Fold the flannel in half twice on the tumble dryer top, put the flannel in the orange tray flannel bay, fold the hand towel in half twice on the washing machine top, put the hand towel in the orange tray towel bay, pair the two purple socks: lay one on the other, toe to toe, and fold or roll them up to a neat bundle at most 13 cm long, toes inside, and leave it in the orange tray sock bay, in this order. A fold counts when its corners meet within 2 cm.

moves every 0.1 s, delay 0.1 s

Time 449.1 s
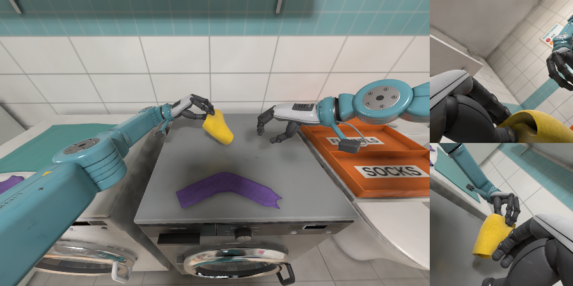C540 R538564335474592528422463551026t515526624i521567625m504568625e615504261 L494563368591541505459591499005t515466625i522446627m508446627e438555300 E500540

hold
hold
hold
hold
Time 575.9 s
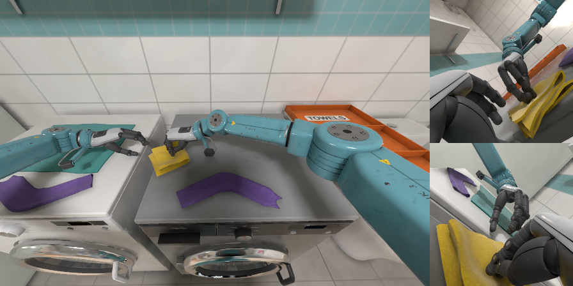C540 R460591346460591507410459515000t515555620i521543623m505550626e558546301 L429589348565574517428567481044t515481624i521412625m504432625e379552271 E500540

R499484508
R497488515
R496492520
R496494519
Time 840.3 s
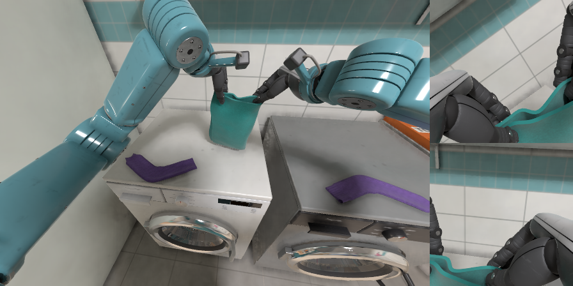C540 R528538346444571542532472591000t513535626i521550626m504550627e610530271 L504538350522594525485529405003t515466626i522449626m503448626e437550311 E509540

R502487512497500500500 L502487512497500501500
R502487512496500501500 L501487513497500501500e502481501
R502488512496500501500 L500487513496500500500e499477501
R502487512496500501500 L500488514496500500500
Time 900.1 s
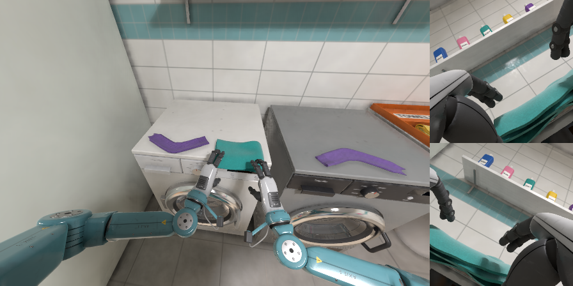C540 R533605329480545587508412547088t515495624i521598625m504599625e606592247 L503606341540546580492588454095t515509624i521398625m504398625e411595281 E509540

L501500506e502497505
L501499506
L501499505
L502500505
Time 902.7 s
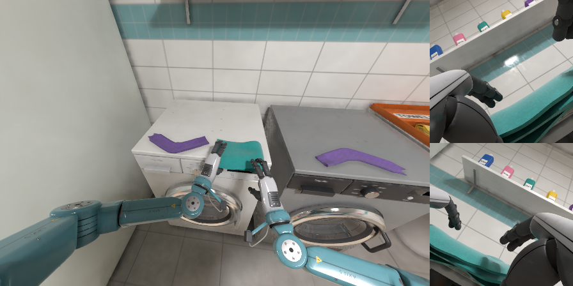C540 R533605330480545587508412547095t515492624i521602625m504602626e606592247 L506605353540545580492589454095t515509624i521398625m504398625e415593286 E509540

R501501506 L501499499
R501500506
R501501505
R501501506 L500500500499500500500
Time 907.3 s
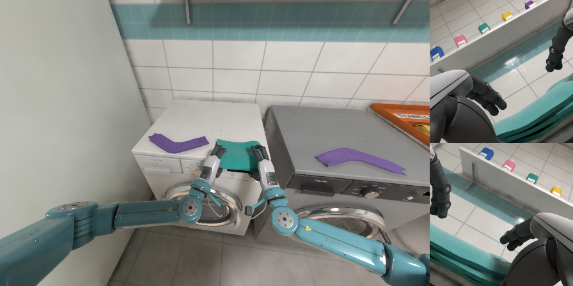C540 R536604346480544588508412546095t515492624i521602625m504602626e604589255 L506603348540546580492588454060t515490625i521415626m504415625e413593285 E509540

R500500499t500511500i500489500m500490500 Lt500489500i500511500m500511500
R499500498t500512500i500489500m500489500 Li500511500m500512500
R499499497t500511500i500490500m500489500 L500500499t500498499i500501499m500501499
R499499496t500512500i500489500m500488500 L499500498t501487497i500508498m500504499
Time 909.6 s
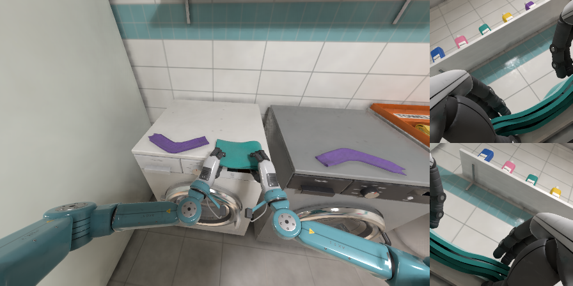C540 R535602343480545587508412547031t515523624i521570625m504569626e604589254 L506602347540546580492588454023t515473624i521435625m504435625e413593284 E509540

Rt500504500i500495500m500494500 Lt500497500i500505500m500505500
Rt500504500i500495500m500494500 Lt500496500i500506500m500505500
Rt500504500i500495500m500494499 Li500506500m500505500
Rt500505500i500495500m500494499 Lt499496500i500506499m500506499
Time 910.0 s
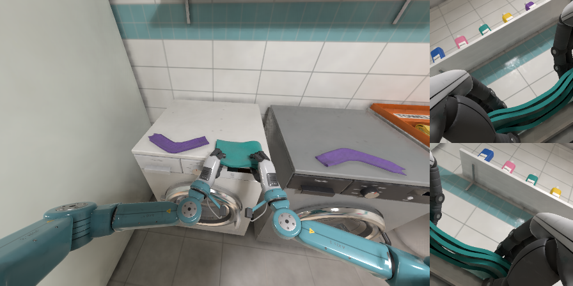C540 R535602343480545587508412547021t515527624i521564625m504562626e604589254 L506602347540546580492588454016t516471624i521441626m504439626e413593284 E509540

Rt500505500i500495500m500494500 Lt499495500i500507499m500507499
Rt500505500i500495500m500495500 Li500507499m500507499
Rt499505500i500494500m500494500 Lt500498499m500507499
Rt499506500i500494500m500493499 Lt500498499i500508498m500503498
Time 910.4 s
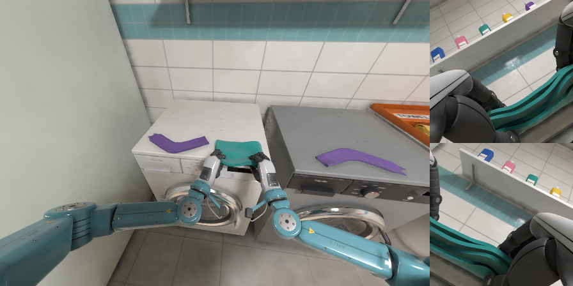C540 R535602343480545587508412547013t516530625i521559626m504557626e604589254 L506602347540546580492588454012t515471625i521445626m504442627e413593285 E509540

Rt500507499i500493499m500492498 Lt500490498i499506498m500505498
Rt500503499i500491499m500496498 Lt501483496i499509496m500506497
Ri500491498 Lt501478494i499512495m500508497
Rt500508498i499495498m500495498 Lm501508496
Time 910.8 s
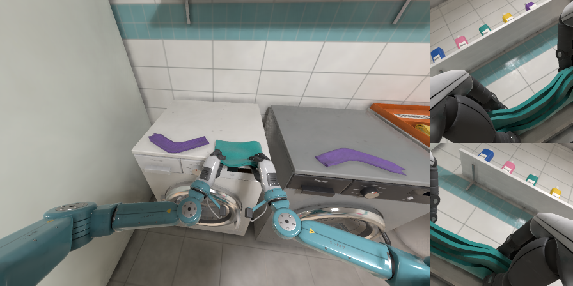C540 R535602343480545587508412547011t515529626i522555627m504556627e604589254 L506602347540545580492588454010t516469625i521446626m504443627e413593285 E509540

R500501501t501516496i499493496m500493497
Rt502523494i499492496m501491496
Rt503524493i499489495m501491496 L500501500500500500500
Li497513495
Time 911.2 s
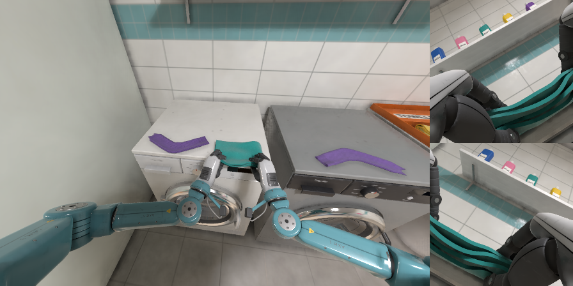C540 R535602344480545587508412547008t515532625i522555626m504555627e604589254 L506602347540545580492588454009t517468625i523446626m505443626e413593285 E509540

hold
hold
hold
R500497501498500500500 L500498501498500500500
R500494501497500501500 L500495502496500500500
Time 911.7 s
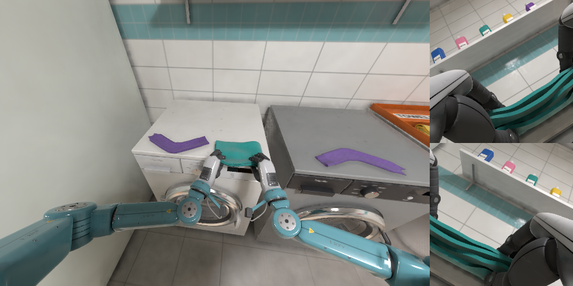C540 R535602344481545587508412547007t515532625i521555626m504555627e605588254 L506602346540545580492588454008t516468625i521446626m505444626e413593285 E509540

R501489501495500501500 L500489503494500501500
R501485501493500501500e507487506 L500485504493500502500
R501481502492500501500 L500481505492500502500
R501480503492500502500 L501479506492500501500
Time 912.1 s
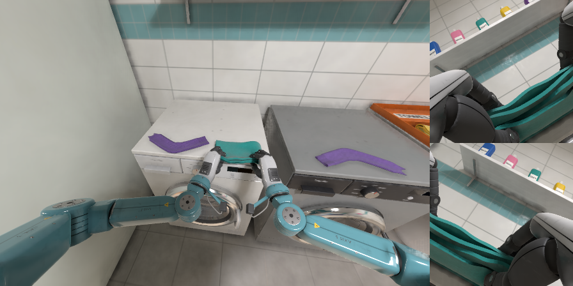C540 R535597344480552583509417554007t515533625i521555626m504555627e607584256 L506597348539553575490584446008t516468625i521445626m505445626e412589287 E509540

R501479503491500502500 L501479508491500501500e501484515
R501479504490500502500 L501480509490500502500
R501479507489500502500 L501480510489500502500
R502479510489500502500 L502480510489500502500
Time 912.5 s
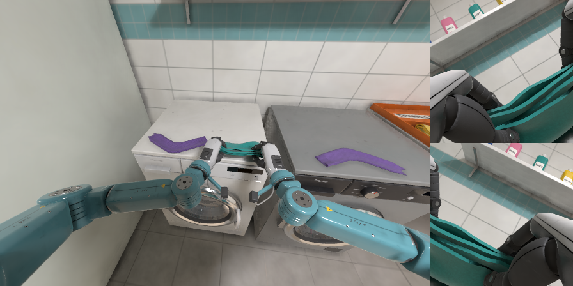C540 R535588345478562575511425565007t515533625i521555626m504555627e609577260 L506589351538564567489575435008t516468625i521446626m505445626e412582293 E509540

R502480511490499502500e503476514 L502481510489500502500
R503482511490499501500 L502482510490500502500
R503482512490500501500 L502482511490500502500t501482494
R502482512490500502500 L502482512490500502500
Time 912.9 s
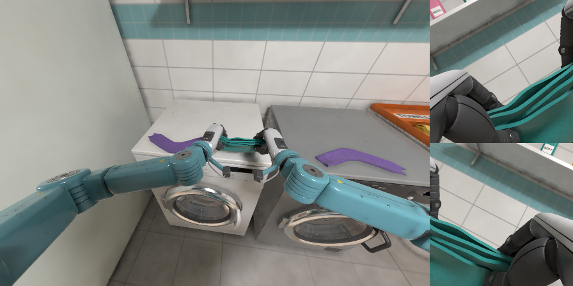C540 R536581349476572565512436576007t515532625i521554626m504555627e609568266 L507582355536575556487564424008t516468625i521446626m505445626e415574299 E509540

R502482513490500502500 L502482513490500502500e507477513
R502482513490500502500 L502482513490500502500
R502482513491500501500 L502482513491500501500
R502483512492500501500 L502482513492500501500
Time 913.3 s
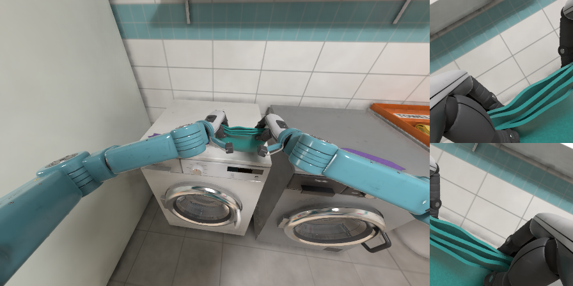C540 R537574355474580554514448584007t515532625i521554626m504554627e608559271 L508574360534583544485551416007t516468625i521446626m505445625e418566304 E509540

R503484513492500501500 L502482514493500501500
R504484514492500502500 L503482514493500502500
R503483514492500502500t502521493 L503483514492500502500
R503482514492500501500 L503483514492500501500
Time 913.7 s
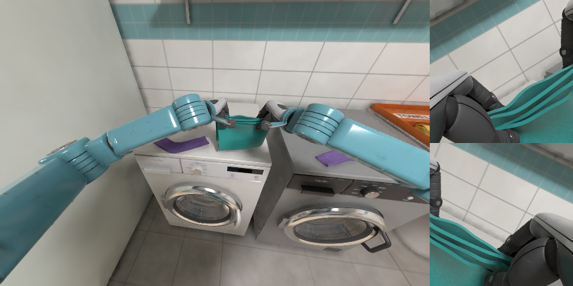C540 R538567360472586544515459590007t515532625i521554626m504554627e606552275 L509567365532588535484541410007t516468625i521446626m505445625e423558308 E509540

R502482514492500501500 L502483514492500501500
R502483514493501501500e490481510 L502483513492500501500
R501483512494500501500 L502482512494500501500
R501482511496500501500 L502483511496500501500
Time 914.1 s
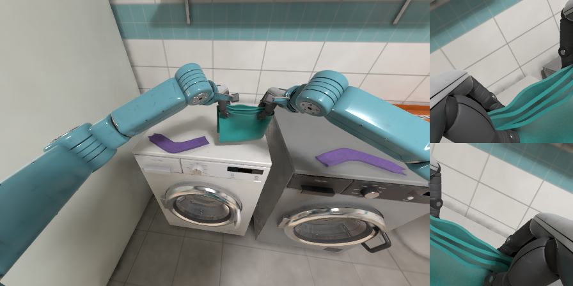C540 R539560365471590534516469594007t514532625i521553626m504554626e601545279 L510560370531592524483530406007t516469625i521447626m505446625e429551310 E509540

R502482509497500501500i499488495 L502484510497500501500e510482503
R502485508497500500500 L502485509497499501500m500506498
R501489505 L501488506498499500500
R501492503498500500500 L500493503498500500500
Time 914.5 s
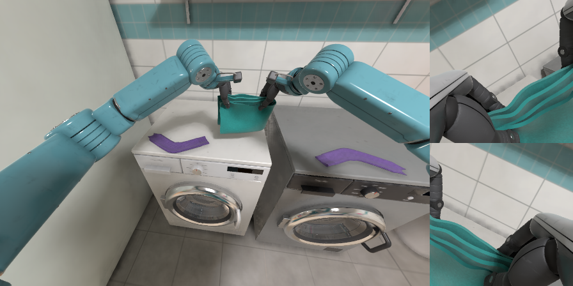C540 R539553369470591529516474595006t514531625i521553626m504554626e598540282 L511553374530593520484525405007t515469625i521447626m505446625e433544311 E509540

L500496502
Lt501480494i499512495
L500500500
hold
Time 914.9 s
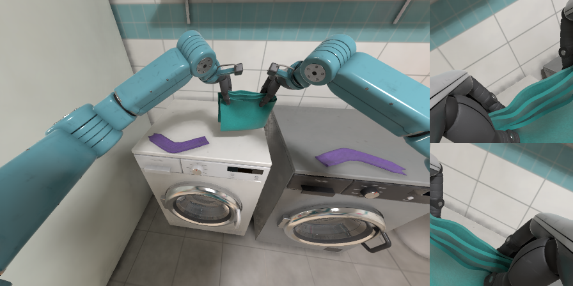C540 R540551369470591528515476596006t514531625i522553626m504554626e597540282 L511552375530594518483524404007t515469625i520447626m504446625e434544311 E509540

hold
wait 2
L500500501
hold
hold
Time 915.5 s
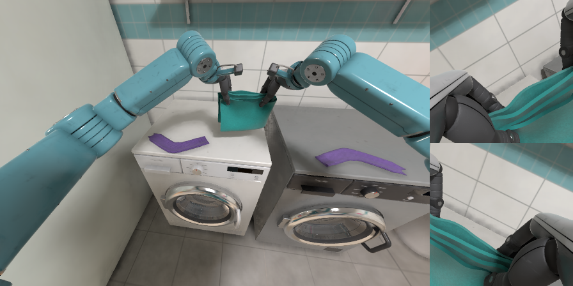C540 R540551369470591528516475596007t514531625i522553626m504554626e597540282 L511552375530594518483524404007t515469625i520447626m504446625e434544311 E509540

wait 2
B501497500
B502491500
R501500501 B503484500
B504478500
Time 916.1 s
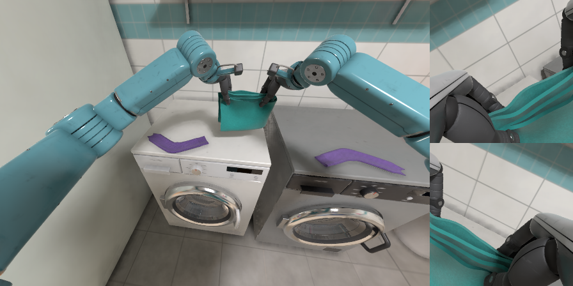C540 R540551369470591528516476596006t514531625i522553626m504554626e599540282 L511552375530594518483524404007t515469625i520447626m504446625e435544311 E509540

B506472500
B507467500
B507461500
B508456499
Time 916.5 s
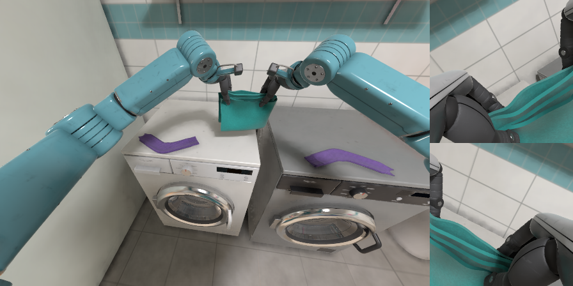C540 R540551370470591528516476596006t514531625i522553626m504554626e600540282 L511552375530594518483524404007t515469625i520447626m504446625e436544311 E509540

B509451499
B510447500
B511443500
B512439500
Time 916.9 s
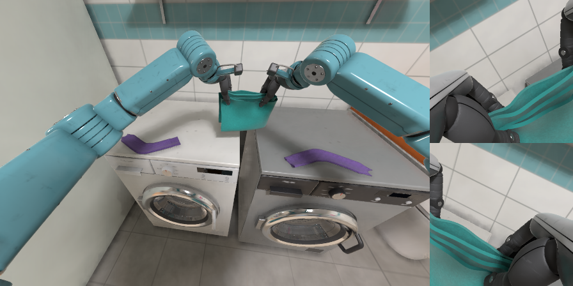C540 R540551370470591528516476596006t514531625i522553626m504554626e601540282 L511552375530594518483524404007t515469625i520447626m504446625e437544311 E509540

B512436499
B513433499
B513432500
B513430500
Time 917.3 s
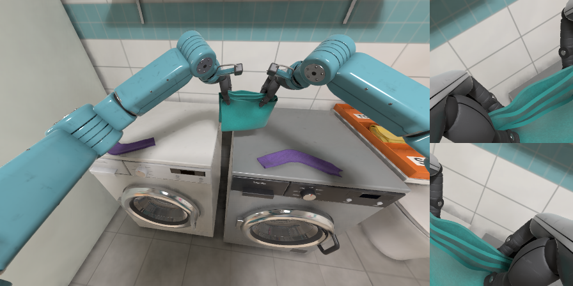C540 R540551370470591528516475596006t514531625i522553626m504554626e601540282 L511552375530594518483524404007t515469625i520447626m504446625e437544311 E509540

B513429499
B514429499
B514430500
B513431500
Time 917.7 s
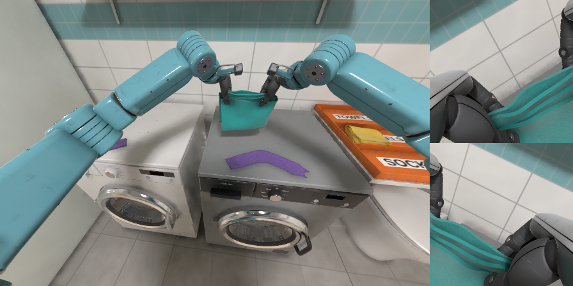C540 R540551370470591528516475596006t514531625i522553626m504554626e601540282 L511552375530594518483524404007t515469625i520447626m504446625e437544311 E509540

L499500500 B513432500
B513433499
R500500500 B512436499
B511440500
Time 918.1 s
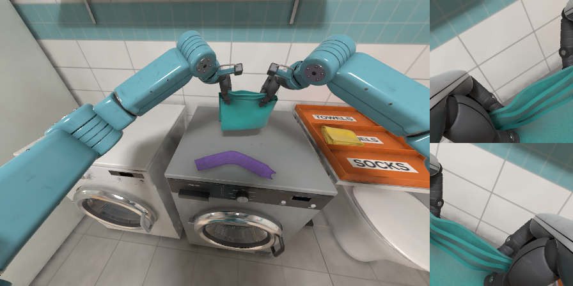C540 R540551370470591528516476596006t514531625i522553626m504554626e601540282 L511552375530594518483524404007t515469625i520447626m504446625e437544311 E509540

B511443500
B510447500
B509451500
B508456500
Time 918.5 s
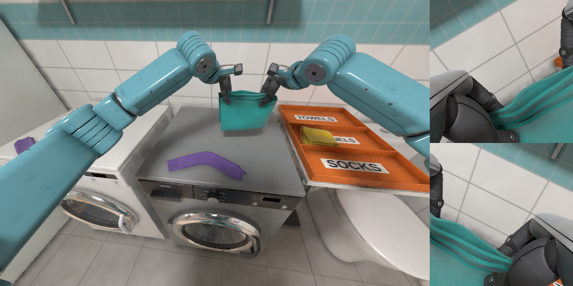C540 R540552369470591528516476596006t514531625i522553626m504554626e599540282 L511552375530594518483524404007t515469625i520447626m504446625e436544311 E509540

B508461499
B507467499
B505473500
B504479500
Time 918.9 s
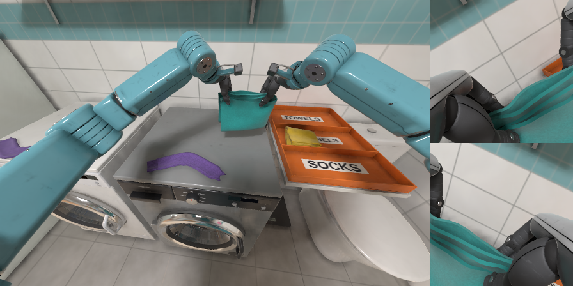C540 R540552370470591528516476596006t514531625i522553626m504554626e598540282 L511552375530594518483524404007t515469625i520447626m504446625e434544311 E509540

B503485500
B502491500
B501496500
B502493500
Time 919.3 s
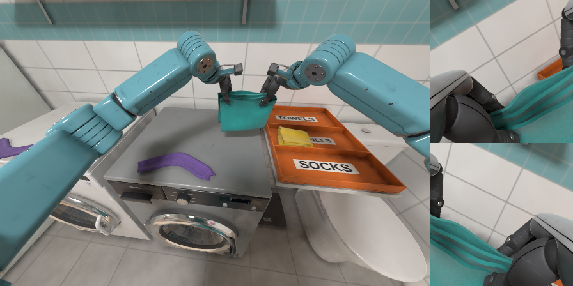C540 R540552370470591528516476596006t514531625i522553626m504554626e597540282 L511552375530594518483524404007t515469625i520447626m504446625e433544311 E509540

B505485500
B508474500
B511464500
B514455501
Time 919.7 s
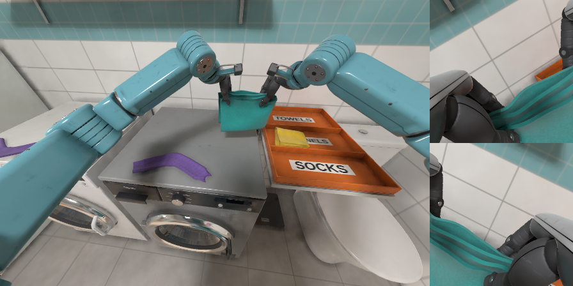C540 R540551370470591528516475596006t514531625i522553626m504554626e600540282 L511552375530594518483524404007t515469625i520447626m504446625e436544311 E509540

B517449501
B519444501
B520440501
B520437501
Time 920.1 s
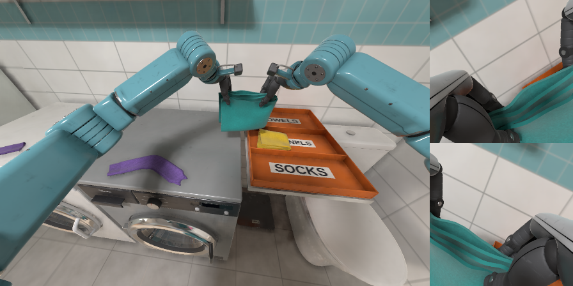C540 R540551370470591528516476596006t514531625i522553626m504554626e601540283 L511552375530594518483524404007t515469625i520447626m504446625e437544311 E509540

B520436501
B520437501
B520440501
B519445500
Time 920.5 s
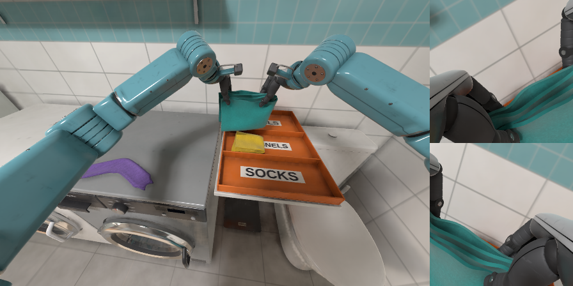C540 R540551370470591528516476596006t514531625i522553626m504554626e600540283 L511552375530594518483524404007t515469625i520447626m504446625e437544311 E509540

B517450500
B514457501
B511464501
B508473500
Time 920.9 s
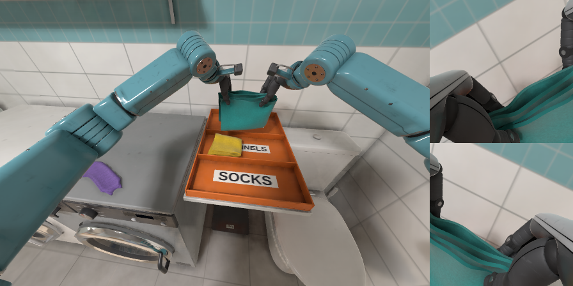C540 R540552370470591528516476596006t514531625i522553626m504554626e599540282 L511552375529594518483524404007t515469625i520447626m504446625e435544311 E509540

B505483500
hold
hold
hold
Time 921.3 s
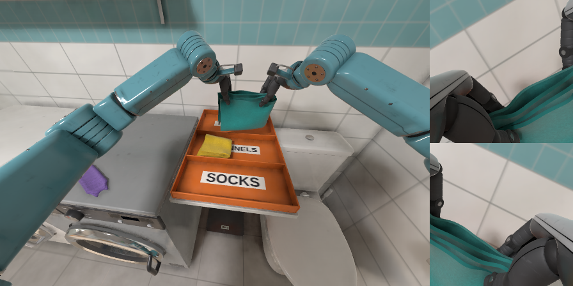C540 R540552370470591528516476596006t514531625i522553626m504554626e597540282 L511552375530594518483524404007t515469625i520447626m504446625e433544311 E509540

hold
hold
hold
hold
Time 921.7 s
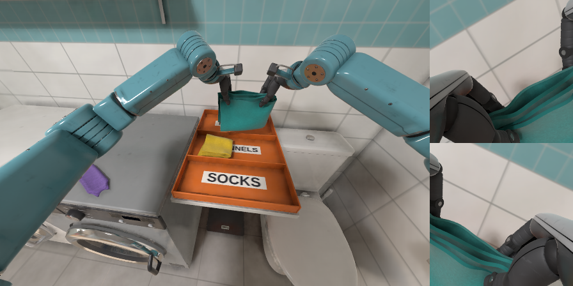C540 R540551370470591528516476596006t514531625i522553626m504554626e597540282 L511552375530594518483524404007t515469625i520447626m504446625e434544311 E509540

hold
hold
hold
hold
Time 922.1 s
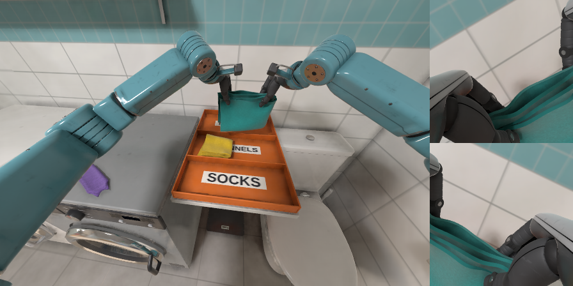C540 R540551370470591528516476596006t514531625i522553626m504554626e597540282 L511552375530594518483524404007t515469625i520447626m504446625e434544311 E509540

hold
B502501500
B511501500
B526501501
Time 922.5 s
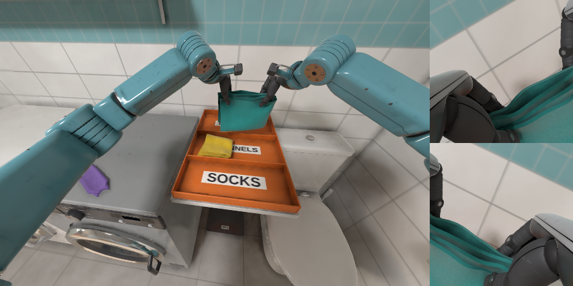C540 R540551370470591528516475596006t514531625i522553626m504554626e597540283 L511552375530594519483524404007t515469625i520447626m504446625e434544312 E509540

B541500502
Lm500506497 B551501502
B555501502
B553501502
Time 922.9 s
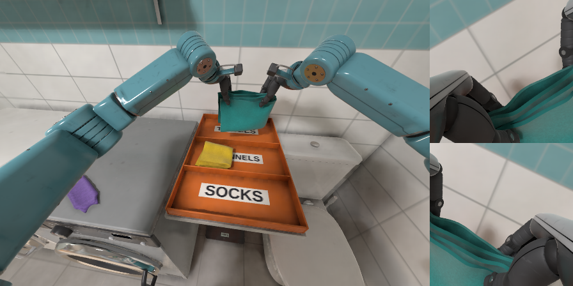C540 R540552370470591528516476596006t514531625i522553626m504554626e597540285 L511552375530594518483524404007t515469625i520447626m504446625e434544314 E509540

B546501502
B534501501
B518500501
hold
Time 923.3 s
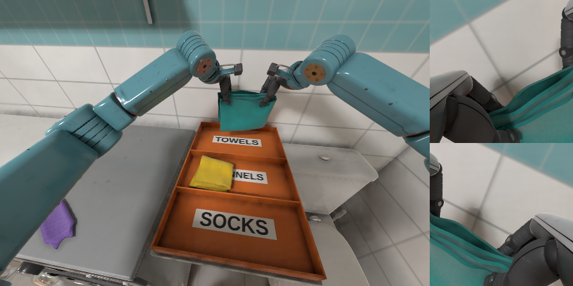C540 R540552369470591528516476596006t514531625i522553626m504554626e597539282 L511552375530594518483524404007t515469625i520447626m504447625e434543310 E509540

hold
hold
hold
hold
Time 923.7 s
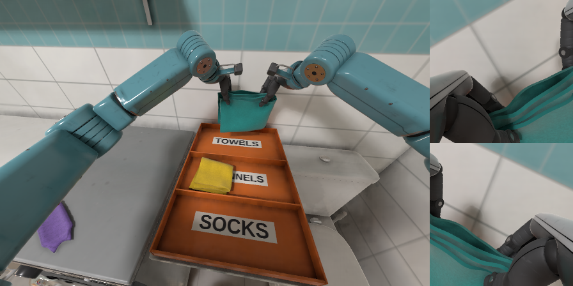C540 R540551370470591528516475596006t514531625i522553626m504554626e597540282 L511552375530594518483524404007t515469625i520447626m504447625e434544311 E509540

hold
hold
hold
hold
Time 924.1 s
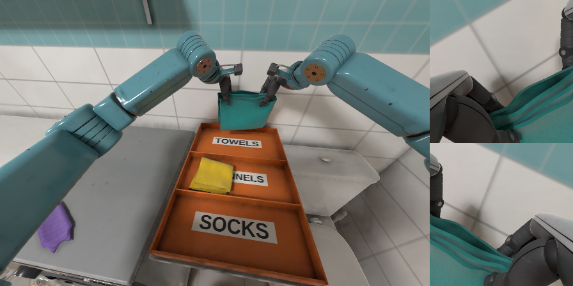C540 R540551370470591528516475596006t514531625i522553626m504554626e597540282 L511552375530594518483524404007t515469625i520447626m504447625e434544311 E509540

R500500502 L500500502
R500500504 L500500504
R500501508 L500501507
R501501511499500500500 L500501509499499500500
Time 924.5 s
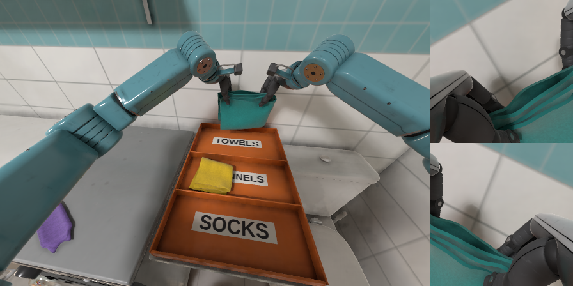C540 R540552371470591528516476596006t514531625i522553626m504554626e596540283 L511552376530594518483524404007t515469625i520447626m504447625e434543311 E509540

R501501514 L500501512
R502502515499499500500 L501502513
R501503515 L501503514
R502504515499500501500 L501503514499499501500
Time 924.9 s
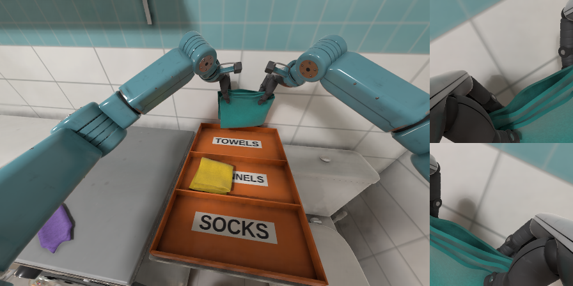C540 R540553377470592526515477596006t514531625i522553626m504553626e592539285 L511553381530594517484523404007t515469625i520447626m504447625e438543311 E509540

R501505515499500501500 L501504514
R501507515 L501505513499499500500
R501509514499499500500 L501508512
R501510512 L501510511500499500500
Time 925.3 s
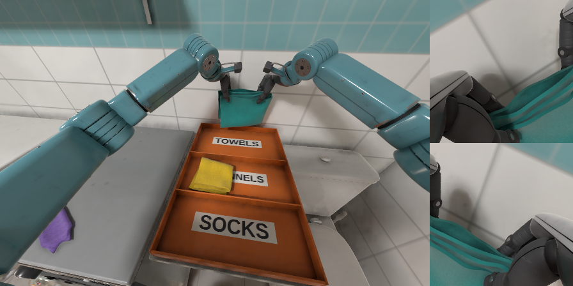C540 R541555383469592525515479597006t514531625i522553626m504553626e586540287 L511555387529594516485521403007t515469625i520447626m504447625e442542311 E509540

R502511509 L501512509
R501513507 L501512508
R501514506 L501513507
R502514505 L501514506
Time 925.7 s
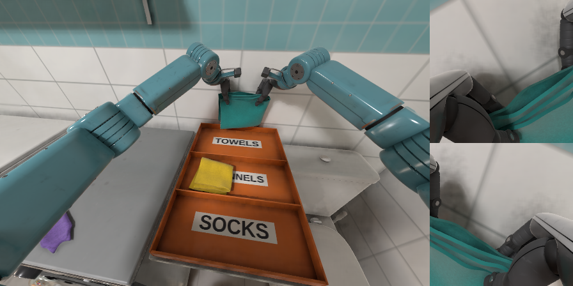C540 R541560387469592524514479597006t514531625i522553626m504553626e584542288 L512560391529594516486521403007t515469625i520447626m504447625e445543311 E509540

R502513504 L501514504
R501512503 L500512502
R500509501 L500509501
R500507500 L500506501
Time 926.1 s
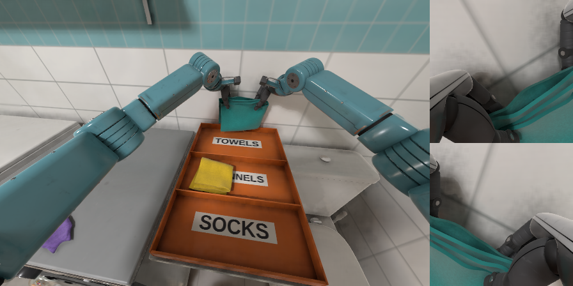C540 R542566388469592524514479597006t514531625i522553626m504553626e583544289 L512565392529594516486521403007t515469625i520447626m504447625e445546311 E509540

L500503500
hold
hold
hold
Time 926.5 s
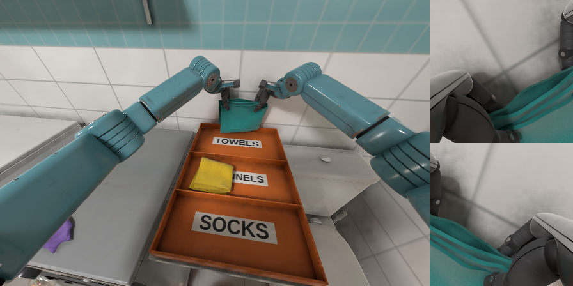C540 R542567388469592524514479597006t514531625i522553626m504553626e583545288 L512567392529594517486521403007t515469625i520447626m504447625e446546311 E509540

hold
R500499499
L500500499
hold
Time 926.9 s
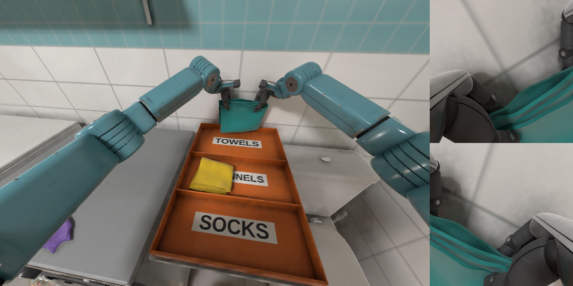C540 R542567388469592524514479597006t514531625i522553626m504553626e584545288 L512567392529594517486521403007t515469625i520447626m504447625e445546311 E509540

R500500499
hold
hold
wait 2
R500501500501501500500 L500500500501501500500
